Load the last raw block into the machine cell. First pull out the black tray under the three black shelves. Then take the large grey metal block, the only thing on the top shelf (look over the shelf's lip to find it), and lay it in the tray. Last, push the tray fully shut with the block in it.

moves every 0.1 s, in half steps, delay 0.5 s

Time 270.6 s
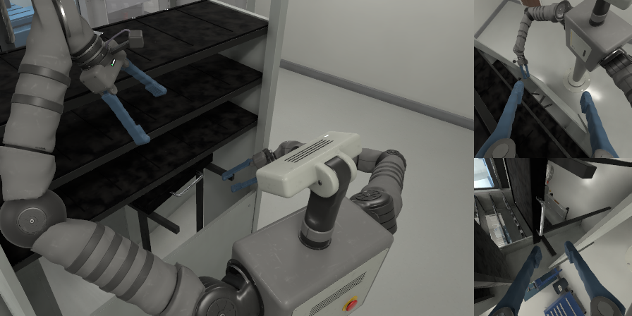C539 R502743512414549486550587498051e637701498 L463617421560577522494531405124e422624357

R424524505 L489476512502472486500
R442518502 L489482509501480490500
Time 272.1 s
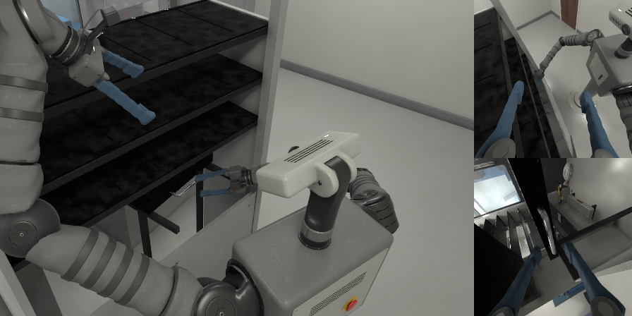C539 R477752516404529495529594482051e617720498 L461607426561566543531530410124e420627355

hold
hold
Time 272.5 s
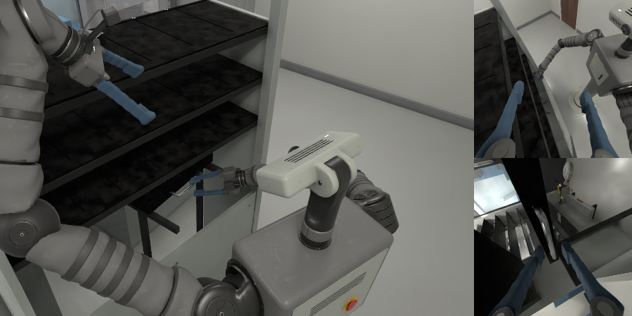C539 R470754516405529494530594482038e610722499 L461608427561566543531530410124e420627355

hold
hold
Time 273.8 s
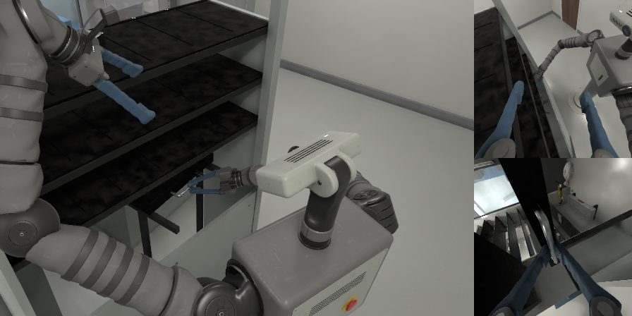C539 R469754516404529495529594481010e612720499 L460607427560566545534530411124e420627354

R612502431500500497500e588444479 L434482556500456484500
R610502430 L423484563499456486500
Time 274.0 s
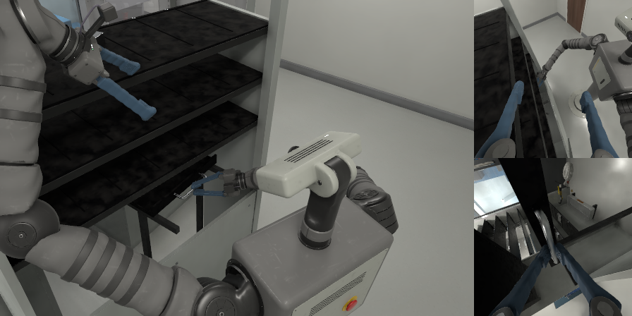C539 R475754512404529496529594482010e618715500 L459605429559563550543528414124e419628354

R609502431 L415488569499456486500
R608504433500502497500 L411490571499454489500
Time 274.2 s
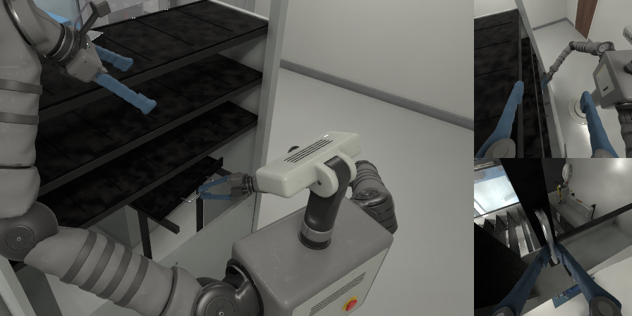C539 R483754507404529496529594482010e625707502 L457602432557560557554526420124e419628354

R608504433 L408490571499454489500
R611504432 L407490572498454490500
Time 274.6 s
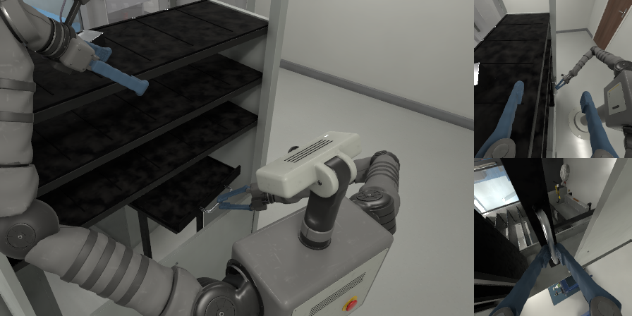C539 R504754494404529497529594482010e640699497 L444598444544555571577518438124e420627356

R600502436 L409490569498456490500
R587502444 L415492563499458492500
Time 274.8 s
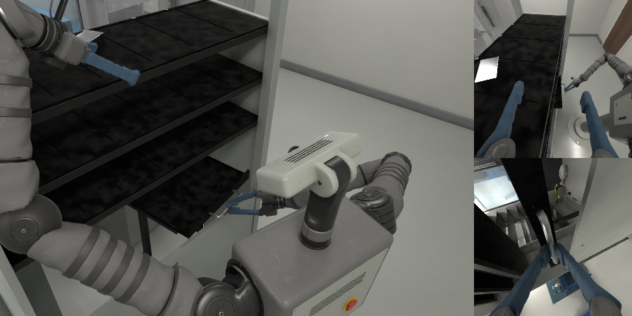C539 R510754489404529497529594482010e648697493 L439597449538554575583516446124e421626358

R565502456 L432492549500468494500
R546502469 L451496534500476494500
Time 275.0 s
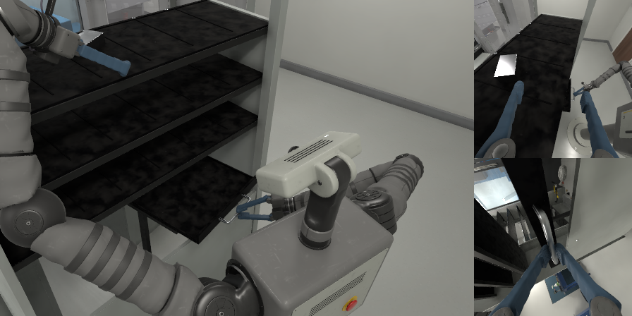C539 R519754484404529498529594482010e655694487 L431596456530554579589512457124e422624362

R526502483499500499500 L474496520
L488498508
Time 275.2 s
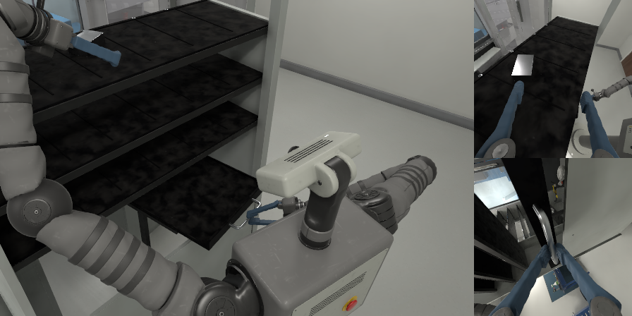C539 R528754478404529499529594482010e662690482 L423595463522554581595508469124e425622366

hold
R503502497
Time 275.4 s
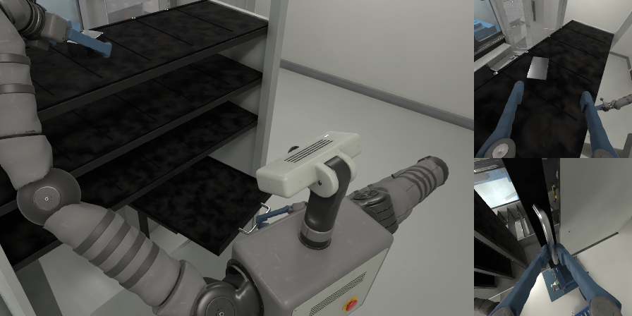C539 R535754473404529499529594482010e666687478 L415594469514553583598505480124e427620370

L500500500
hold
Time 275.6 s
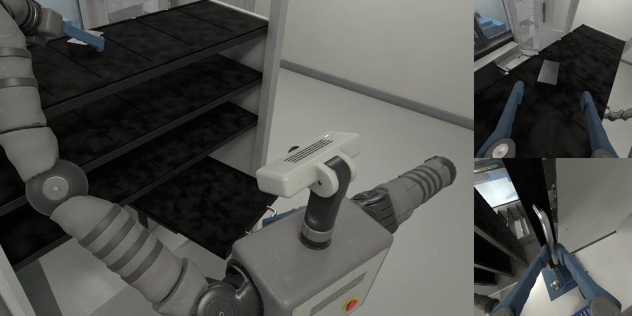C539 R539754471404529499529594482010e667686476 L411594472510554584599503486124e429619373

L500504506500498500500
L501508514
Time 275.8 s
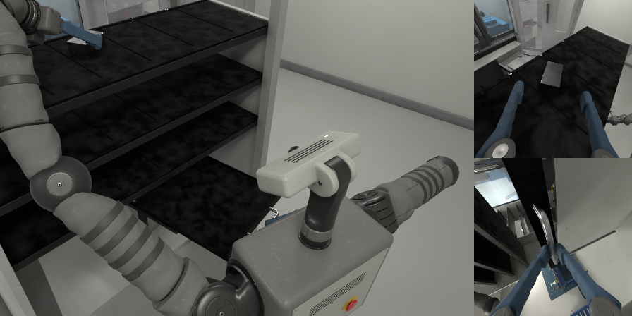C539 R539754470404529499529594482010e667685476 L410594472509553584599503487124e429619373

L502518531500496500500
L503530548500494503500
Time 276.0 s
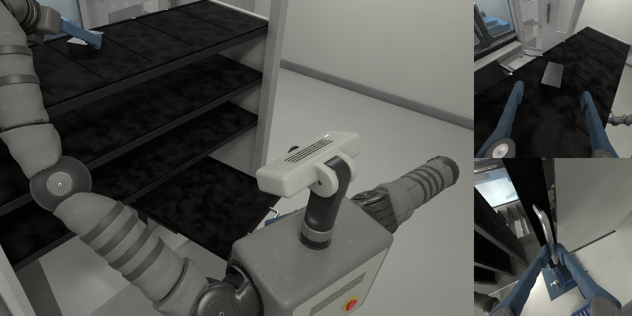C539 R539754470404530499529594482010e667685476 L410594472509553584599504487124e429619373

L505536561500494503488
L507534565
L507526565500498500479
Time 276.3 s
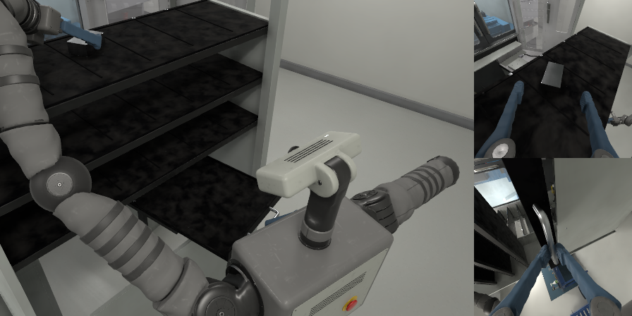C539 R539754470404530499529594482010e667685476 L410594473508553584599504488124e429619373

L506522559
L506518551501500499475
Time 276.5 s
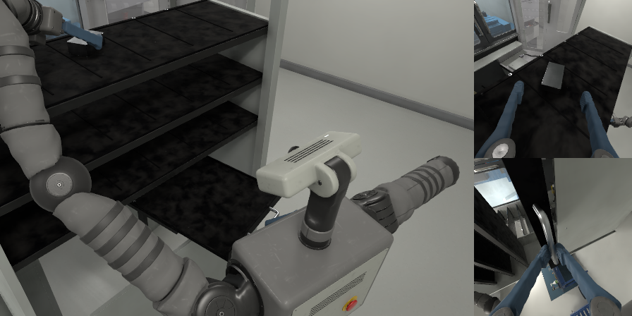C539 R539754470404530499529594482010e667685476 L410596475507553584599504489124e428621374

L504514538
L503510524
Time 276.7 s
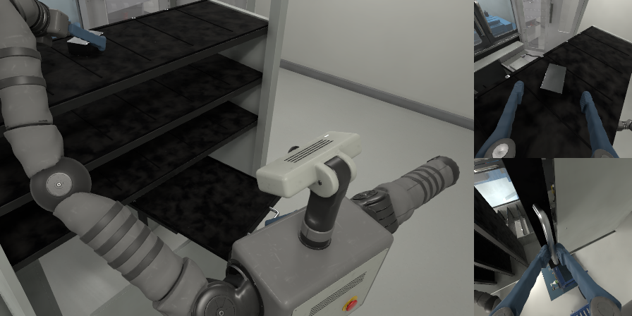C539 R539754470404530499529594482010e667685476 L411600482505554584599505491124e428622377

L501504511
hold
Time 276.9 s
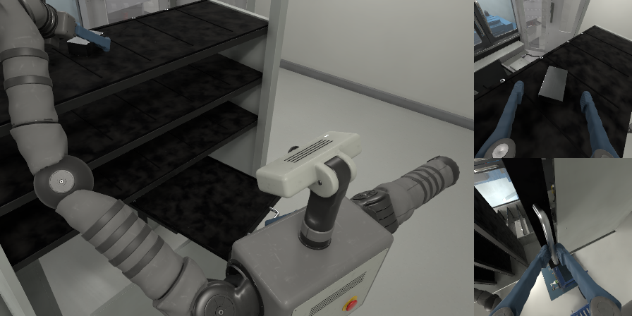C539 R539754470404530499529594482010e667685476 L411601486505554584600504491117e429623380

hold
L500500500500500500460
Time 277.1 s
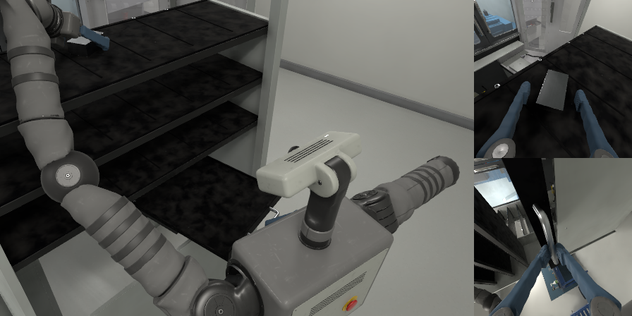C539 R539754470404530499529594482010e667685476 L412603490505554584600504491099e430623383

L500500500500500500460
L500500500500500500460
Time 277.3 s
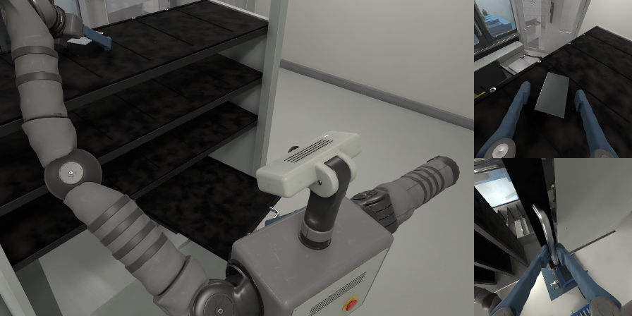C539 R539754470404530499529594482010e667685476 L412604493505553584600504491099e430623384

L500500500500500500460
L501500499500500500460
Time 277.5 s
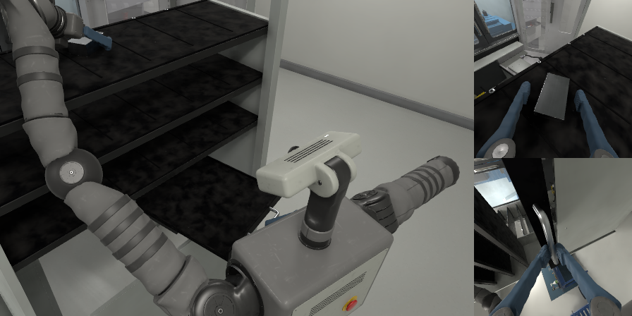C539 R539754470404530499529594482010e667685476 L412604493505553584600504491099e430623384

R501502499500500500500 L500500500499500501460
L500500500499500501460
L500498500500500500460
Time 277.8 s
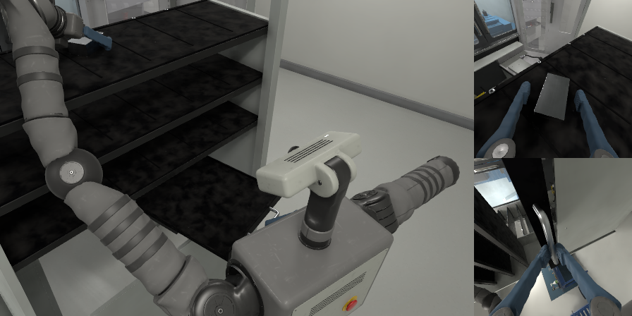C539 R539754470404530499529594482010e667685476 L412604493505553584600504491085e430623384

L500498500500500500460
L501500499500500500490
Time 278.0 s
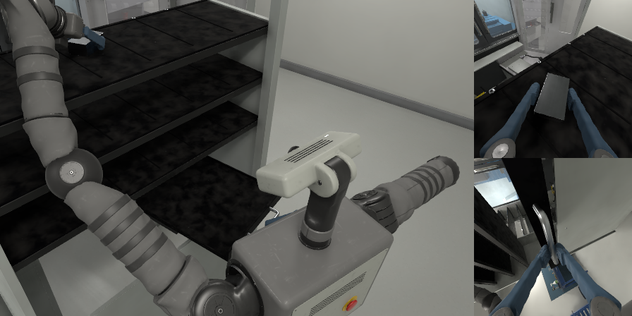C539 R539754470404530499529594482010e667685476 L412604493506553584600504491059e430623384

L500496497500498500490
L501488496501500499490
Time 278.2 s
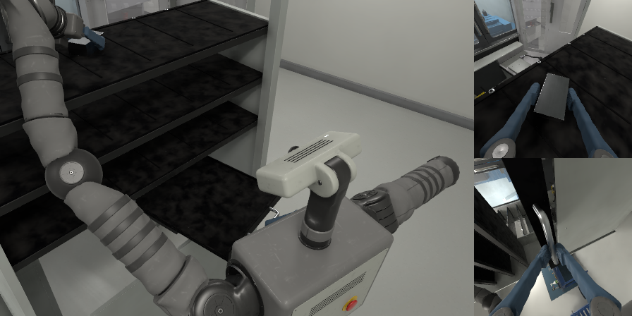C539 R539754470404530499529594482010e667685476 L412604493505554584600504491056e430623384

L499474486
L498458469500500500500
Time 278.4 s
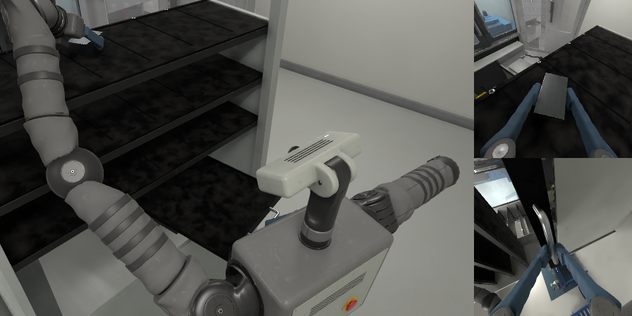C539 R539754470404530499529594482010e667685476 L412604493505554584599504491051e431623384

L495450445
L488448423
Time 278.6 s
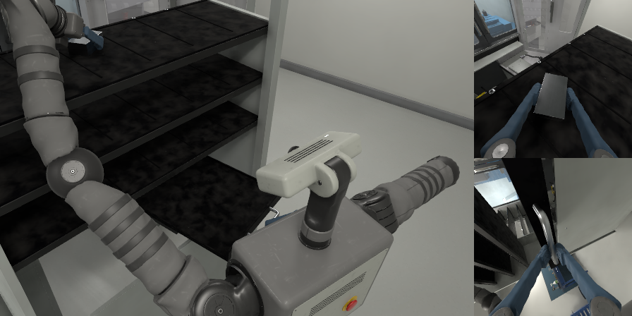C539 R539754470404530499529594482010e667685476 L412604493505554584599505491051e430623384

L488454417
L489466428
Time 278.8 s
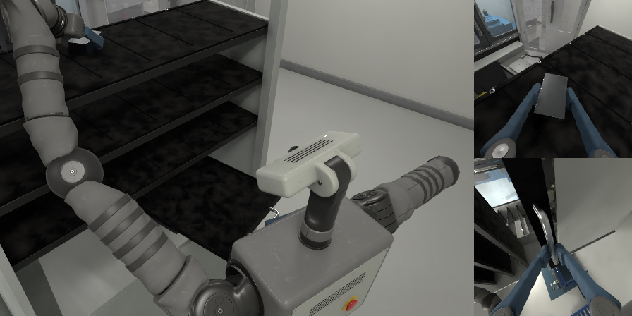C539 R539754470404530499529594482010e667685476 L412603493505554584600504491051e431622385

L494480452
hold
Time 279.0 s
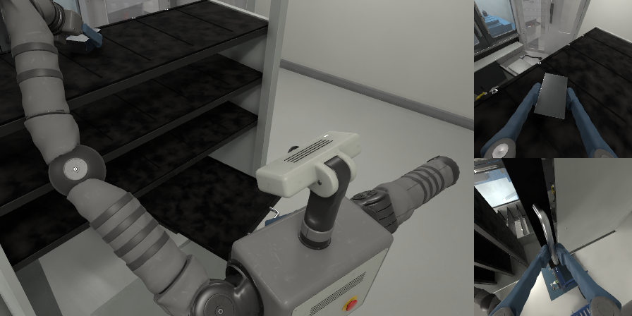C539 R539754470404530499529594482010e667685476 L411598489505554584600504491051e433620384

L501496490
hold
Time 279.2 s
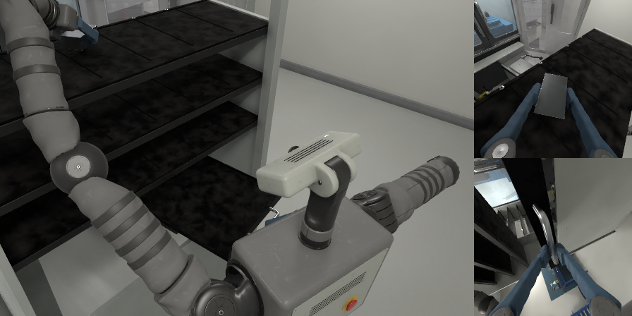C539 R539754470404530499529594482010e667685476 L411595483505554584600504491051e434617380

hold
hold
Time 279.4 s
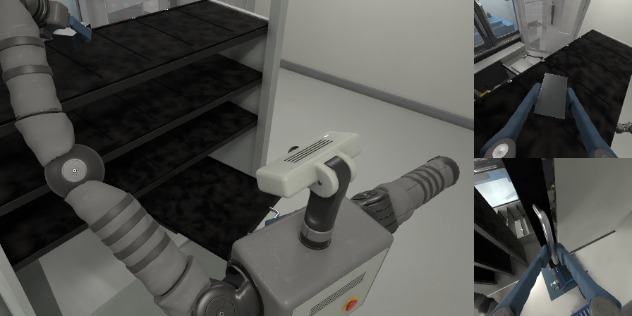C539 R540754470404530499529594482010e667685476 L410593477505554584600504491051e433617377

L511498496
L527500494
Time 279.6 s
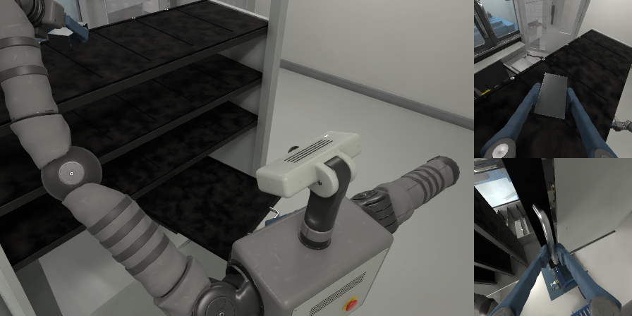C539 R540754470404530499529594482010e667685476 L409592476505554584600504491051e433616377

L554502484501500499500
L579504477
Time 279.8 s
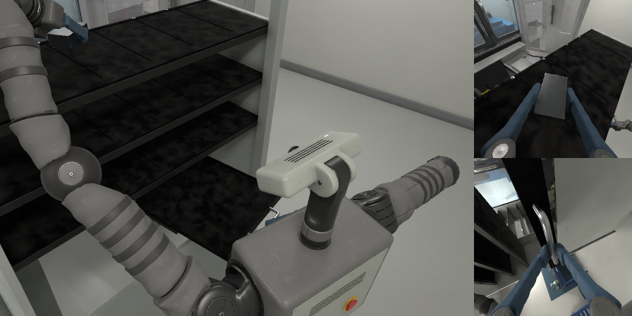C539 R540754470404530499529594482010e667685476 L410592476505554584600504491051e433616376

L607508469501498496500
L624508466500498494500
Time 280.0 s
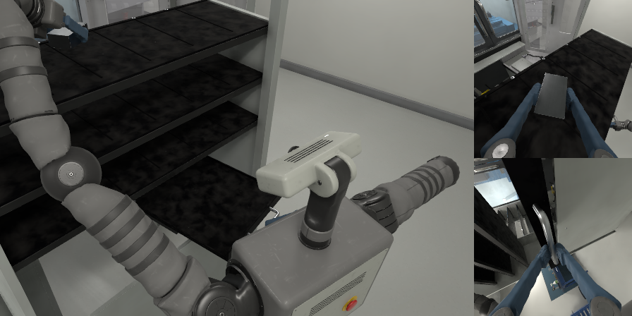C539 R540754470404530499529594482010e667685476 L410592476505554584600504491051e433617376

L635510462
L639510458497500495500
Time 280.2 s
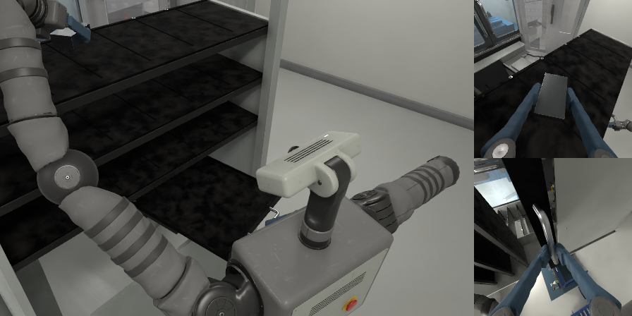C539 R540754470404530499529594482010e667685476 L413592475505554584600504492051e430618373

L638510459498500496500
L636508461500500494500
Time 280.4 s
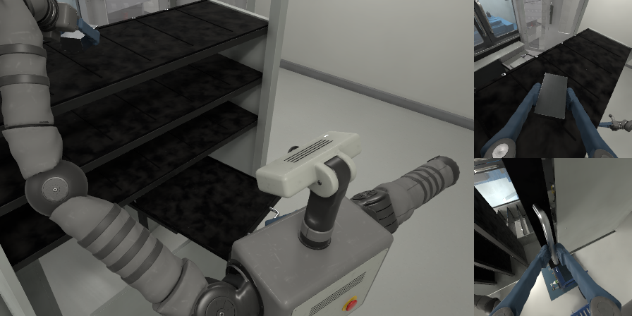C539 R540754470404530499529594482010e667685476 L424593472504553585600503493051e427620368

L635508462500500494500
L634510464498498493500
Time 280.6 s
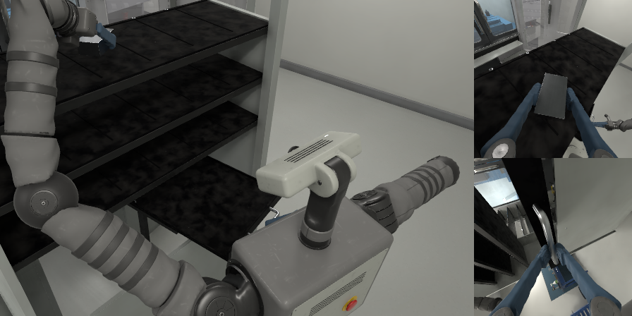C539 R540754470404530499529594482010e667685476 L432594470504553585600502494051e424622363

L624522471497494495500
L609540482498490496500
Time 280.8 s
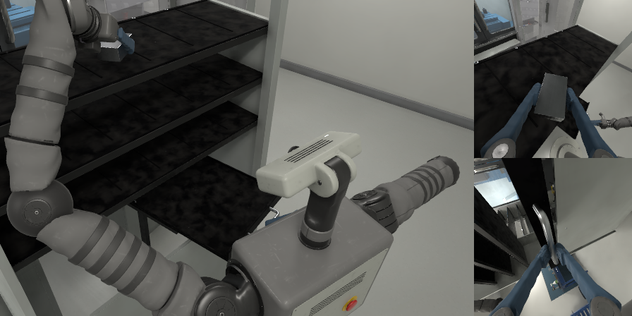C539 R540754470404529499529594482010e667685476 L447595466504553584600501494051e424622360

L585566498497484497500
L563590513497476497500
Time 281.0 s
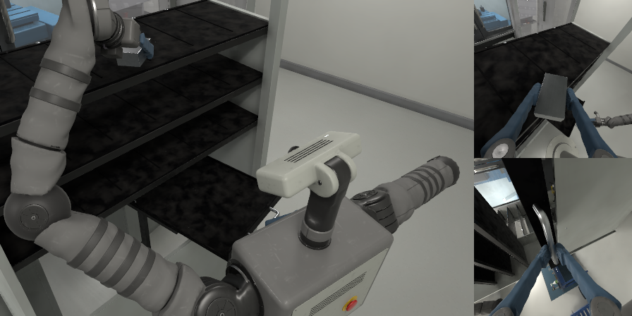C539 R540754470404529499529594482010e667685476 L455595463505553585600500494051e424622359

L547612523496472499500
L537624527496468499500
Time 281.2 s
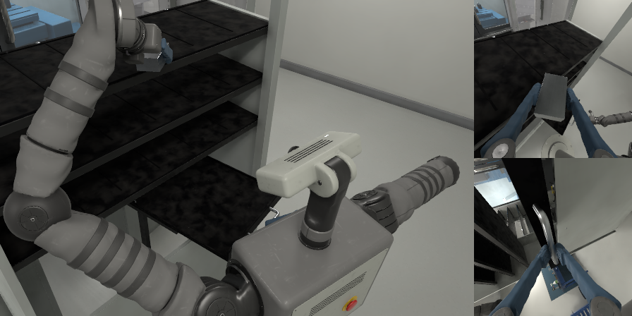C539 R540754470404529499529594482010e667685476 L466597460504554584600498496051e425620358

L534630528496466499500
L534632528496466499500
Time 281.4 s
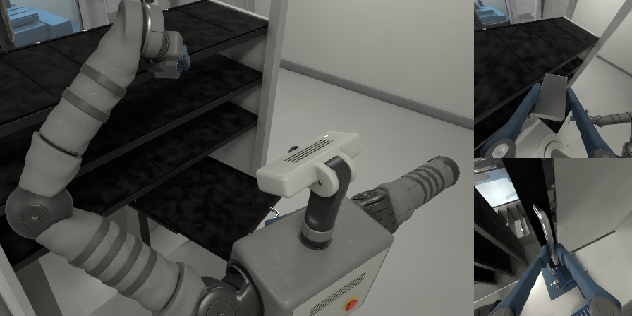C539 R540754470404529499529594482010e667685476 L475603460500554584600497502051e425620359

L530632529496466499500
L529630531496466499500
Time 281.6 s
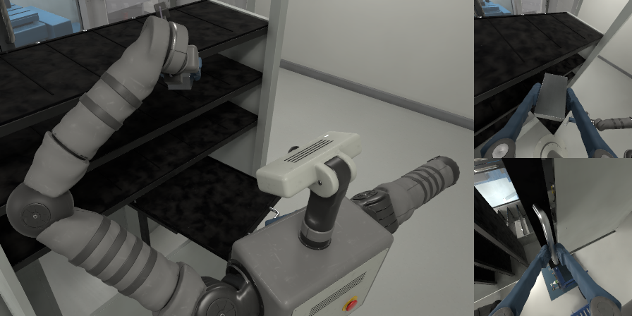C539 R540754470404529499529594482010e667685476 L479613463492555583599497511051e425620360

L525628533496466499500
L526628534496466499500
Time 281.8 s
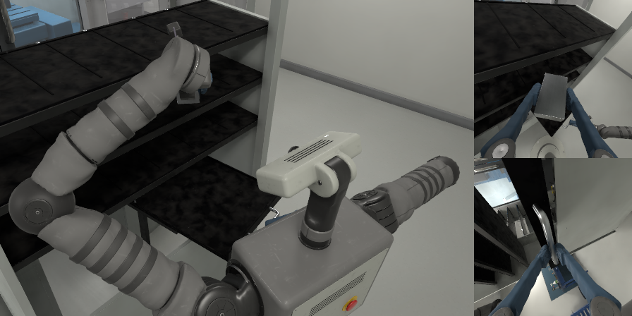C539 R540754470404529499529594482010e667685476 L480621465486555582598497518051e425621363

L527630532496464499500
L530632532496464499500
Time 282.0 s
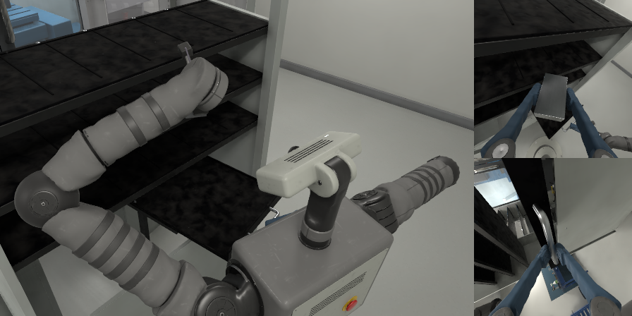C539 R540754470404529499529594482010e667685476 L483633468478556580596497528051e427620367

L533632532496466499500
L536628532497466497500
